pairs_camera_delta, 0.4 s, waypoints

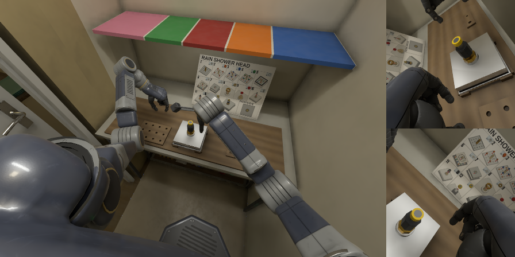R 40 -24 646, -1 60 80, 12 -79 60, 41, tips 15 8 124, 15 85 126, 6 44 74, -10 40 66, -21 39 59. L -161 -97 745, 0 61 79, -100 -7 5, 20, tips 15 -22 124, 15 -72 125, 6 -43 74, -10 -40 66, -21 -39 60. Camera 689, 0 -61 -80

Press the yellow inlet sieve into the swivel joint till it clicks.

R: position x=+51 y=+32 z=-24 rotation rx=-0.3 ry=+2.6 rz=+2.8 grip=-1 thumb thumb_x=+0 thumb_y=+0 thumb_z=+0 index index_x=+0 index_y=+0 index_z=+0 middle middle_x=+0 middle_y=+0 middle_z=+0 ring ring_x=+0 ring_y=+0 ring_z=+0 little little_x=-1 little_y=+0 little_z=+0 | L: position x=+0 y=+0 z=+0 grip=-1 thumb thumb_x=+0 thumb_y=+1 thumb_z=+0 index index_x=+0 index_y=+0 index_z=+0 middle middle_x=+0 middle_y=+0 middle_z=+0 ring ring_x=+0 ring_y=+0 ring_z=+1 little little_x=+0 little_y=+0 little_z=+0
